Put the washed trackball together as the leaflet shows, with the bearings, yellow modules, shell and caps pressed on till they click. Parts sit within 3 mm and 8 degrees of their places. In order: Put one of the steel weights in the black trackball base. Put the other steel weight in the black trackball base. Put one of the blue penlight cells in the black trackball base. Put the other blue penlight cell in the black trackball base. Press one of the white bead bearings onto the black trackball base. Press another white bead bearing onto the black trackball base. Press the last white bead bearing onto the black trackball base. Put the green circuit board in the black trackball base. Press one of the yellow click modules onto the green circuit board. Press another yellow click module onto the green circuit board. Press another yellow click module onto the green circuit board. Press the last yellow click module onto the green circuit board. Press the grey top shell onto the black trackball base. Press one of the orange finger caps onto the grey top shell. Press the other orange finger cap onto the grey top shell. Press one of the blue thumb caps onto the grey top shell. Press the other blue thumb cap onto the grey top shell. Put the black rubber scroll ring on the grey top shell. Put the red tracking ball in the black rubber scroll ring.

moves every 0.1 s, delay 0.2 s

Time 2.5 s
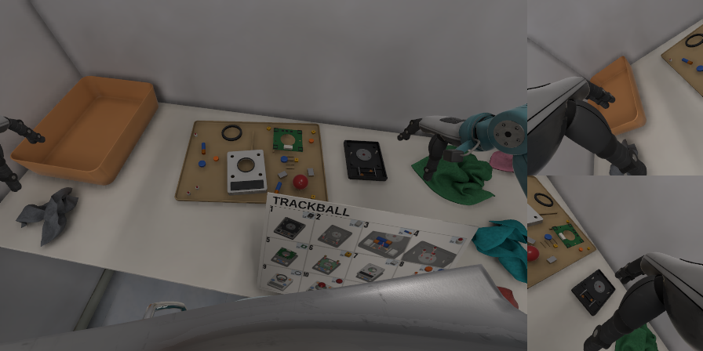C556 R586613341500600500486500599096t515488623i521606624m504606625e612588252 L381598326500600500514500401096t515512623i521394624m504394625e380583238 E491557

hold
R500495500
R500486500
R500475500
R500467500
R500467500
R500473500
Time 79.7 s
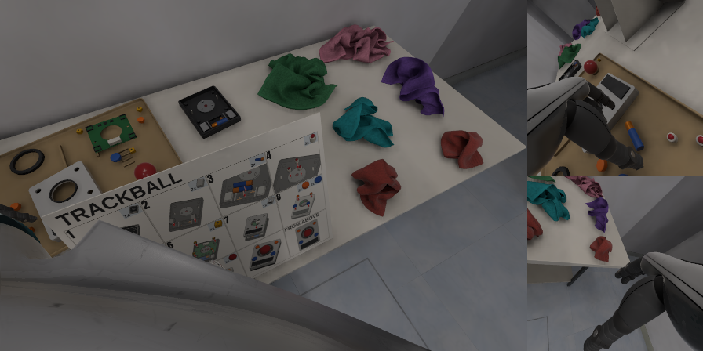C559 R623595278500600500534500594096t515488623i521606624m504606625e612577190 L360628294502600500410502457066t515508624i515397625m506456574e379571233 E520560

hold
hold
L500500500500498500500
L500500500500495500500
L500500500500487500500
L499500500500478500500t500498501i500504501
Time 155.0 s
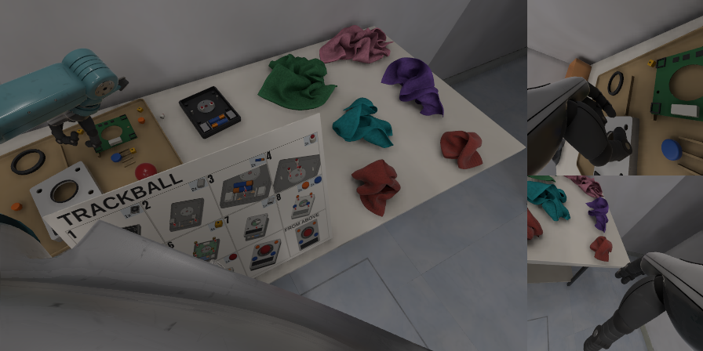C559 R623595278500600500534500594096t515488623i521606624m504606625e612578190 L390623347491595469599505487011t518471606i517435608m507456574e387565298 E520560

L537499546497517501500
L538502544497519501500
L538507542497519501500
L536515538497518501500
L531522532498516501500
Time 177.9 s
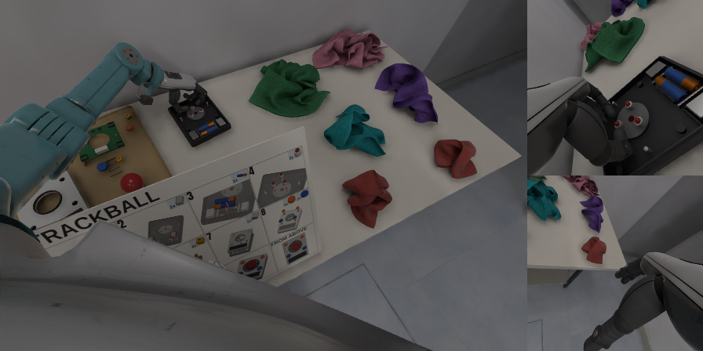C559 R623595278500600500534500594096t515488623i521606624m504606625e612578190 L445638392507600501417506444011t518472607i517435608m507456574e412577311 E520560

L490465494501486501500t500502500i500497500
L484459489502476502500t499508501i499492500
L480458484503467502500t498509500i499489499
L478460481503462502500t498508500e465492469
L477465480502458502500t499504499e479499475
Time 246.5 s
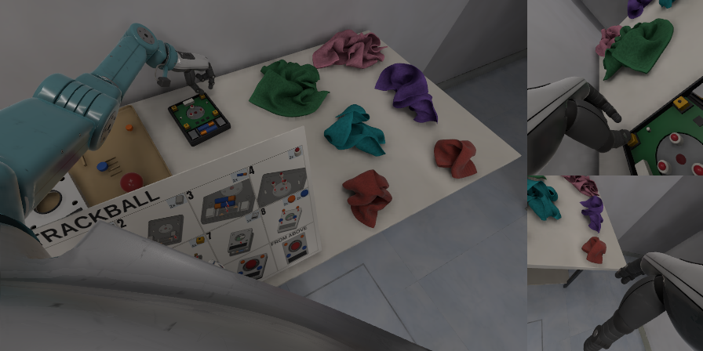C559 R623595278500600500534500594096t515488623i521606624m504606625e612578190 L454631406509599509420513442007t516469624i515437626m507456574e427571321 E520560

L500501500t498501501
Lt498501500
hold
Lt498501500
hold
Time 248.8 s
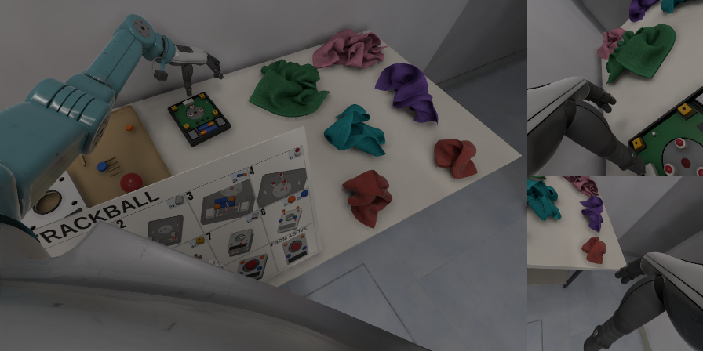C559 R623595278500600500534500594096t515488623i521606624m504606625e612578190 L454627405509599509420512442096t515511623i522397625m506401626e423572319 E520560

Li500497499
L499498500
L499495500
L494492499
L486490496t500499500i500501500m500501500
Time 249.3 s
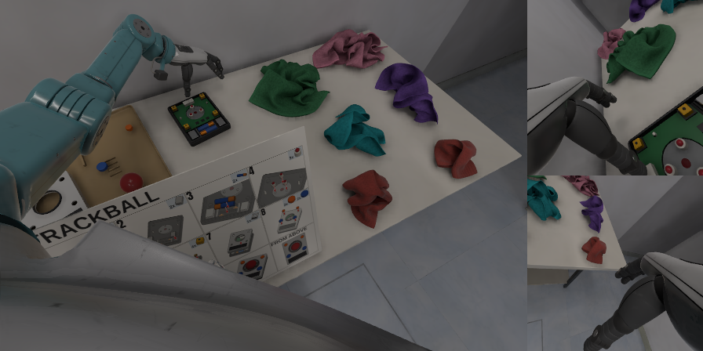C559 R623595278500600500534500594096t515488623i521606624m504606625e612578190 L454626405509599509420512442096t516513623i524396625m506394625e423572319 E520560

L473492491t500493501i500507500m500507500
L461497487t499488501i500512500m500512500
L450500482t499485501m500512500
L444501479499501499500t500486500i501510499m500512500
L443501476t500487500i500512500m500512500
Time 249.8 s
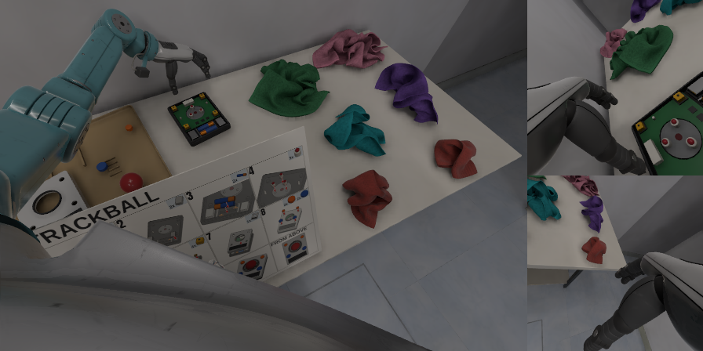C559 R623595278500600500534500594096t515488623i521606624m504606625e612578190 L440622401509599509420512442084t515503624i523406625m506403625e411573313 E520560

L444501474t500493500i500507500m500512500
L446500471t500494500i500506500m500505500
L448500468t500500501i500501500
L450501463t500496500i500503500m500501500
L453501460t500498500i500501500m500502500
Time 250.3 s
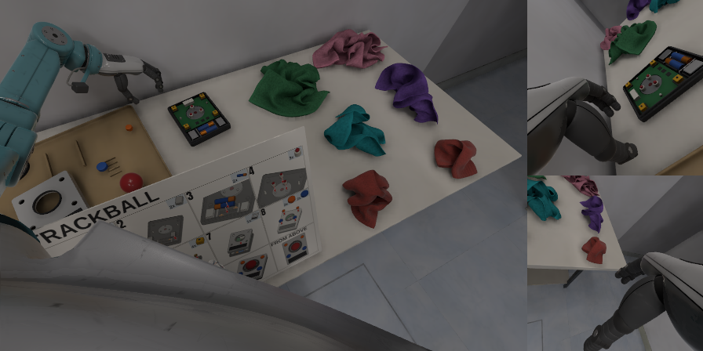C559 R623595278500600500534500594096t515488623i521606624m504606625e612578190 L410623387510599508419513442056t515488624i524418625m506417625e393573300 E520560

L456500456500499500500t500497499i500502500
L460500453t500501500i500500501
L463501448499499500500t500501500m500501500
L465502445499498499500
L468502441499498499500
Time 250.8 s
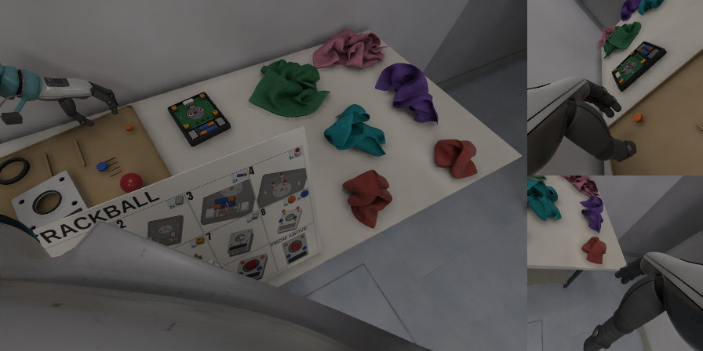C559 R623595278500600500534500594096t515488623i521606624m504606625e612578190 L387622364510599509420513442052t515487624i524420626m506419625e379571278 E520560

L470502437499497500500i500500499e493502446
L472502434498497500500e498501444
L473502432498497500500e503502446
L476504434499497500500e507503450
L480507439499498500500e509501457
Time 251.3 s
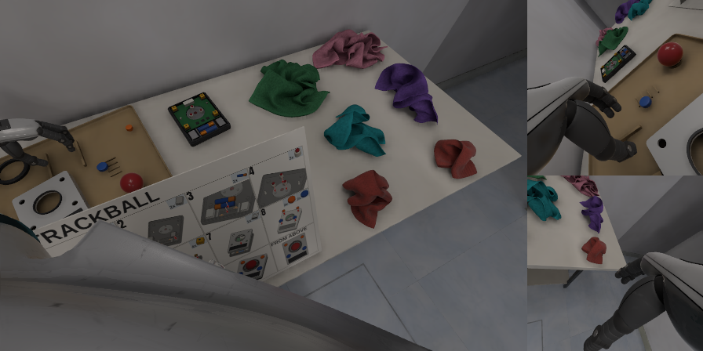C559 R623595278500600500534500594096t515488623i521606624m504606625e612578190 L370623331510599509423513438052t515487624i524420625m506420625e376572249 E520560

L485512452499498499500e508501470
L490517468
L495515483499499500500
L498510493
L500505498
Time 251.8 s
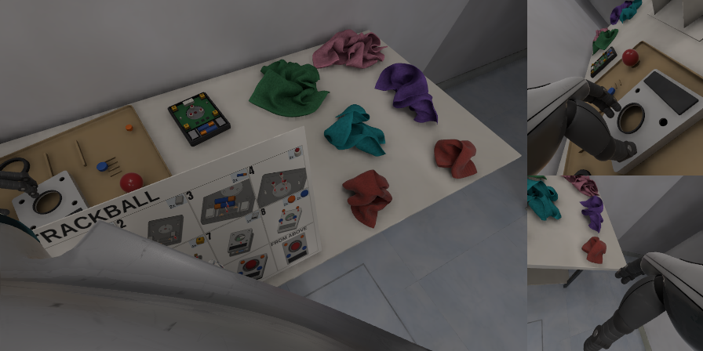C559 R623595278500600500534500594096t515488623i521606624m504606625e612578190 L361627306510599509425513435052t515487624i524419625m506420625e380573235 E520560

hold
L500501500
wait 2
L500501499
L500503498499500501500
L500505498
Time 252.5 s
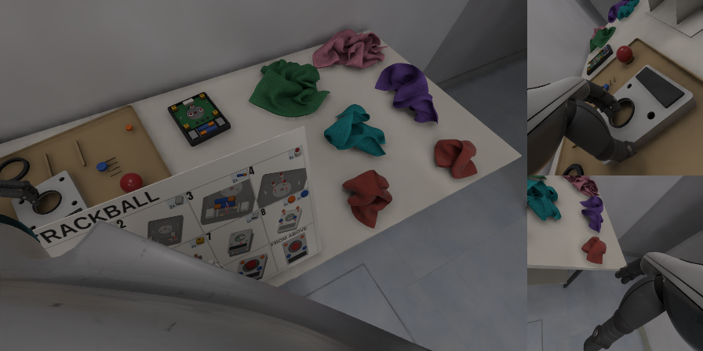C559 R623595278500600500534500594096t515488623i521606624m504606625e612578190 L361629305509599509425513435052t515487624i524419625m506420625e380573235 E520560

L500506499
L500507500
L499507500
L499507500
L500507500
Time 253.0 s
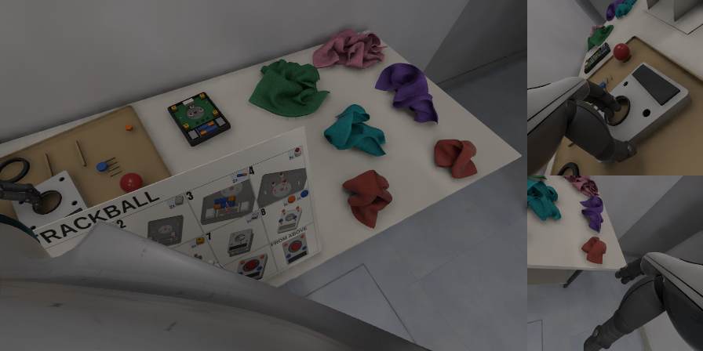C559 R623595278500600500534500594096t515488623i521606624m504606625e612578190 L361632304509599508425512435052t515487624i524419625m506420625e380574235 E520560

L500505500
hold
hold
Lt500499500i500501500m500501500
Lt500495500i500505500m500505500
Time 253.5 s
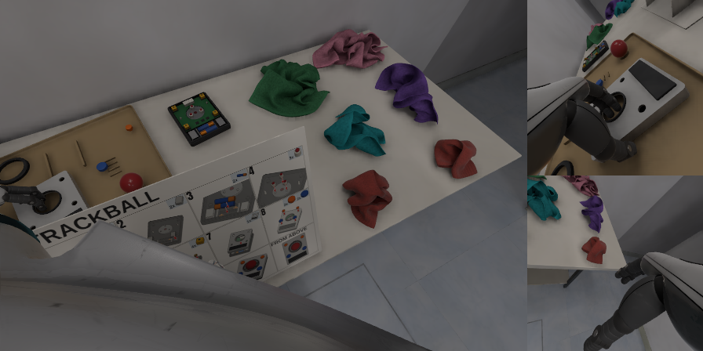C559 R623595278500600500534500594096t515488623i521606624m504606625e612578190 L361635304508599508425511435052t515487624i524420625m506420625e381575236 E520560

hold
Lt500495500i500505500m500505500
Lt500496500i500504500m500505500
Lt500496500i500504500m500505500
Lt500496500i500504500m500505500
Lt500496500i500504500m500502500
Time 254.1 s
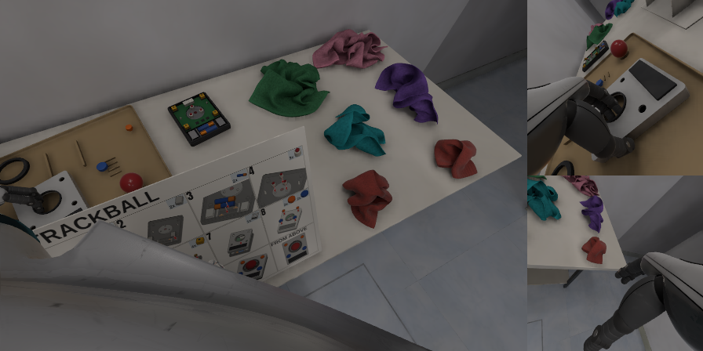C559 R623595278500600500534500594096t515488623i521606624m504606625e612578190 L361635304508599508425511435038t515480624i524427625m506428625e381575236 E520560

Lt500501500i500501500m500499500
Lt500493499i500502500m500504499
Lt501484497i499506499m500508498
Lt502475494i499510498m500512496
Li499510498
Lt502476493i499512497m499513495
L500498500
L500495500m499513496
L501486501
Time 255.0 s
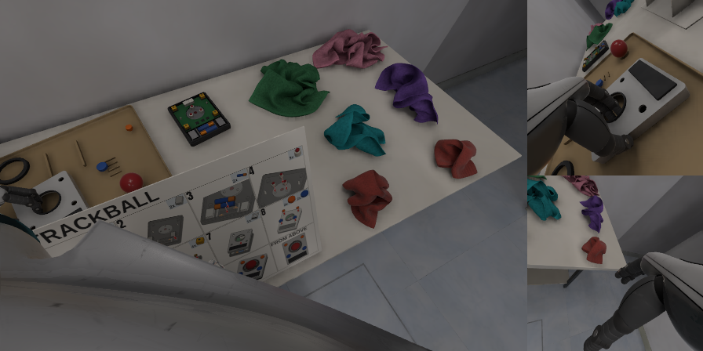C559 R623595278500600500534500594096t515488623i521606624m504606625e612578190 L361634304508599508425511435033t516477624i523429625m507430625e381575236 E520560

L502476503
L505468509
L509466517
L515469527500501499500
L520475536500502499500
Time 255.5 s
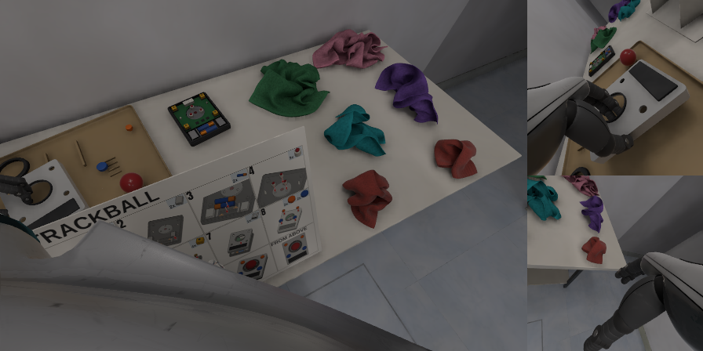C559 R623595278500600500534500594096t515488623i521606624m504606625e612578190 L363622308508599508425511435033t516477624i523429625m507430625e379571234 E520560

L524483542e490494525
L526492544500502500500
L528498543
L528499542501502500500
L529499540501502499500
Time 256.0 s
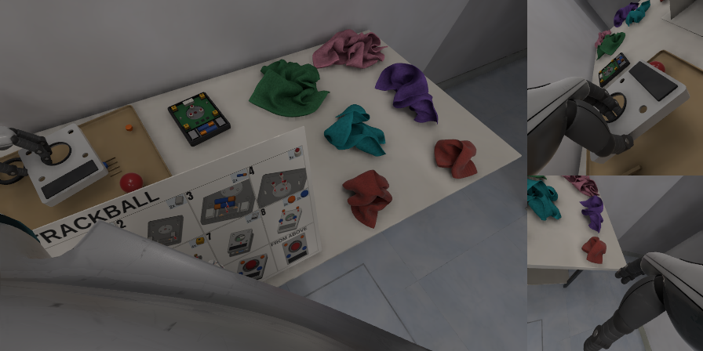C559 R623595278500600500534500594096t515488623i521606624m504606625e612578190 L376614330509599507423511437033t516477624i523429625m507430625e374569248 E520560

L531499539501502499500e497494531
L532500538
L533500536500501500500
L535500534500502500500
L537499533
